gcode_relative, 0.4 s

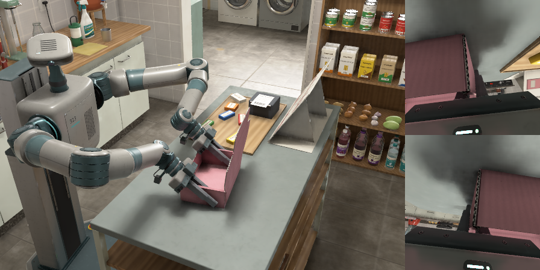R 703 -121 25, 78 0 -62, 0 100 0, 13. L 700 120 25, 78 1 -63, -1 100 0, 13. Base. Camera 1034 -1204 992, -28 81 -52, 95 31 -1

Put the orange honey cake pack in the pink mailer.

T1 G91 G1 X-1.1 Y0.0 Z1.6 A0.2 B0.2 C0.1 S13.4
T2 G91 G1 X-1.1 Y0.0 Z1.2 A0.0 B0.4 C-0.1 S13.4
